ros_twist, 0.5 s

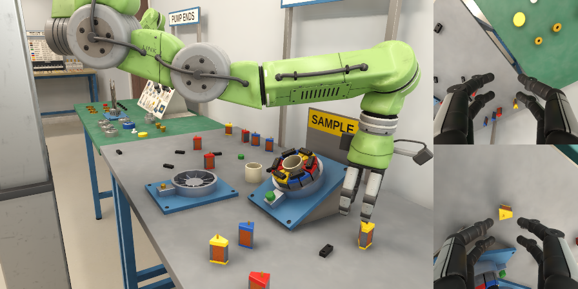R 438 -431 962, -3 7 -100, -88 -48 0, 40, tips 18 -28 146, 18 28 146, -18 28 146, -18 -28 146. L 390 460 1081, 10 -9 -99, 64 77 0, 39, tips 18 28 147, 18 -28 146, -18 -28 146, -18 27 146. Base. Camera -62 -785 1263, 46 83 -31, 88 -48 -1

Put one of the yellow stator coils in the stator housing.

right_twist: {linear: {x: 0.000, y: 0.001, z: -0.004}, angular: {x: 0.00, y: 0.00, z: 0.00}}
right_gripper: {position: 0.040}
right_thumb: {thumb_x: 0.000, thumb_y: 0.000, thumb_z: 0.000}
right_index: {index_x: 0.000, index_y: 0.000, index_z: 0.000}
right_middle: {middle_x: 0.000, middle_y: 0.000, middle_z: 0.000}
right_ring: {ring_x: 0.000, ring_y: 0.000, ring_z: 0.000}
left_twist: {linear: {x: 0.000, y: 0.000, z: 0.000}, angular: {x: 0.00, y: 0.00, z: 0.00}}
left_gripper: {position: 0.040}
left_thumb: {thumb_x: 0.000, thumb_y: 0.000, thumb_z: 0.000}
left_index: {index_x: 0.000, index_y: 0.000, index_z: 0.000}
left_middle: {middle_x: 0.000, middle_y: 0.000, middle_z: 0.000}
left_ring: {ring_x: 0.000, ring_y: 0.000, ring_z: 0.000}
cmd_vel: {linear: {x: 0.000, y: 0.000}, angular: {z: 0.000}}
